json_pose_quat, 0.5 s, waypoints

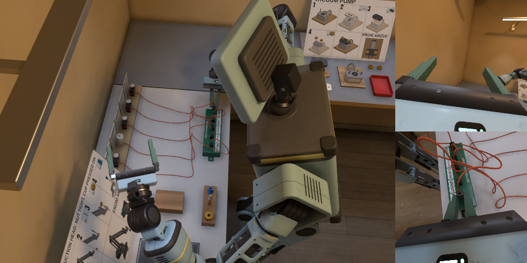R 256 -386 76, 1 70 -71, 100 -1 0, 15. L 503 145 468, 31 -89 34, -94 -35 -6, 110. Base. Camera 291 833 1462, 2 -61 -79, -100 -7 3
{"right": {"position": [0.256, -0.386, 0.076], "rotation": [0.266, -0.657, -0.652, -0.270], "gripper": 0.015}, "left": {"position": [0.503, 0.145, 0.468], "rotation": [0.453, 0.456, -0.348, 0.683], "gripper": 0.110}, "base": [0.000, 0.000, 0.000]}

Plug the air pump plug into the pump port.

{"right": {"position": [0.256, -0.385, 0.054], "rotation": [0.266, -0.657, -0.651, -0.270], "gripper": 0.000}}
